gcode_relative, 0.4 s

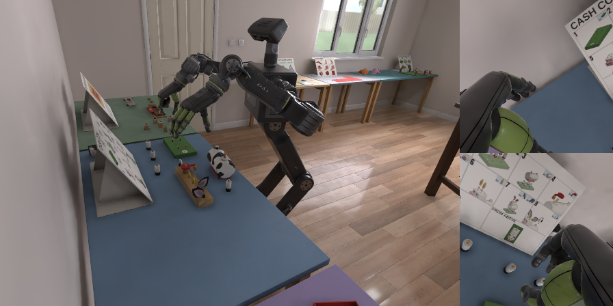R 516 107 247, 0 0 -100, 99 13 0, 16, tips 16 23 124, 16 65 124, 6 44 73, -10 40 65, -22 39 59. L 443 520 330, 8 3 -100, -93 -34 -9, 96, tips 15 12 123, 21 -106 124, 4 -106 125, -13 -107 122, -28 -104 102. Base. Camera 497 1283 650, -20 -87 -46, -98 20 6

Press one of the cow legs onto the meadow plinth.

T1 G91 G1 X-23.4 Y51.3 Z-50.1 A-0.1 B0.1 C2.6 S21.6
T1 M100 (thumb) -0.9 -5.7 1.3
T1 M100 (index) -0.9 8.8 2.4
T1 M100 (ring) 0.0 0.0 1.1
